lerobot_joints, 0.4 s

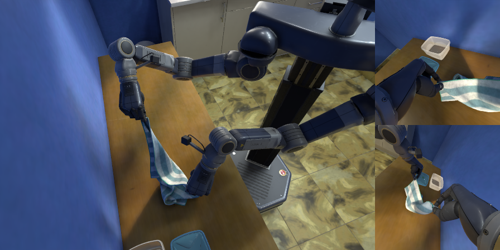R joints 85 71 -41 75 94 -105 -42, 395 -498 328, 4 16 -99, 85 52 12, 0, tips 15 40 123, 16 54 124, 6 45 63, -10 43 56, -22 42 51. L joints -57 57 10 53 -28 -77 62, 503 -269 176, -3 -32 -95, -99 -13 7, 0, tips 17 -37 124, 17 -51 124, 7 -45 63, -10 -43 56, -22 -41 51. Torso joints 570. Camera 721 -145 906, -51 -28 -81, -44 90 -3
{"right_j1.pos": 84.9, "right_j2.pos": 70.8, "right_j3.pos": -40.9, "right_j4.pos": 74.8, "right_j5.pos": 94.1, "right_j6.pos": -104.7, "right_j7.pos": -42.1, "right_grip.pos": 0, "right_thumb_x.pos": 15.4, "right_thumb_y.pos": 40.4, "right_thumb_z.pos": 122.8, "right_index_x.pos": 16.4, "right_index_y.pos": 54.2, "right_index_z.pos": 124.0, "right_middle_x.pos": 6.2, "right_middle_y.pos": 44.6, "right_middle_z.pos": 62.8, "right_ring_x.pos": -10.3, "right_ring_y.pos": 43.1, "right_ring_z.pos": 55.9, "right_little_x.pos": -22.1, "right_little_y.pos": 42.2, "right_little_z.pos": 50.8, "left_j1.pos": -57.2, "left_j2.pos": 56.9, "left_j3.pos": 9.9, "left_j4.pos": 52.8, "left_j5.pos": -27.8, "left_j6.pos": -77.1, "left_j7.pos": 62.1, "left_grip.pos": 0, "left_thumb_x.pos": 16.6, "left_thumb_y.pos": -36.7, "left_thumb_z.pos": 123.8, "left_index_x.pos": 17.3, "left_index_y.pos": -50.7, "left_index_z.pos": 124.1, "left_middle_x.pos": 6.6, "left_middle_y.pos": -45.0, "left_middle_z.pos": 62.7, "left_ring_x.pos": -10.0, "left_ring_y.pos": -42.7, "left_ring_z.pos": 55.8, "left_little_x.pos": -21.7, "left_little_y.pos": -41.5, "left_little_z.pos": 51.2, "t1.pos": 570.1}

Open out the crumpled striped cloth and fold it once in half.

{"right_j1.pos": 89.5, "right_j2.pos": 70.7, "right_j3.pos": -37.1, "right_j4.pos": 72.6, "right_j5.pos": 91.4, "right_j6.pos": -101.5, "right_j7.pos": -43.2, "right_grip.pos": 0, "right_thumb_x.pos": 18.1, "right_thumb_y.pos": 64.0, "right_thumb_z.pos": 111.7, "right_index_x.pos": 21.5, "right_index_y.pos": 31.3, "right_index_z.pos": 112.1, "right_middle_x.pos": 6.1, "right_middle_y.pos": 44.1, "right_middle_z.pos": 63.2, "right_ring_x.pos": -10.5, "right_ring_y.pos": 43.3, "right_ring_z.pos": 55.8, "right_little_x.pos": -21.5, "right_little_y.pos": 41.3, "right_little_z.pos": 51.1, "left_j1.pos": -53.9, "left_j2.pos": 63.3, "left_j3.pos": 9.7, "left_j4.pos": 55.8, "left_j5.pos": -22.4, "left_j6.pos": -75.7, "left_j7.pos": 41.9, "left_grip.pos": 0, "left_thumb_x.pos": 18.4, "left_thumb_y.pos": -63.8, "left_thumb_z.pos": 111.6, "left_index_x.pos": 21.2, "left_index_y.pos": -27.8, "left_index_z.pos": 111.9, "left_middle_x.pos": 6.6, "left_middle_y.pos": -45.0, "left_middle_z.pos": 62.6, "left_ring_x.pos": -10.1, "left_ring_y.pos": -42.9, "left_ring_z.pos": 55.5, "left_little_x.pos": -21.1, "left_little_y.pos": -41.2, "left_little_z.pos": 51.5, "t1.pos": 569.6}
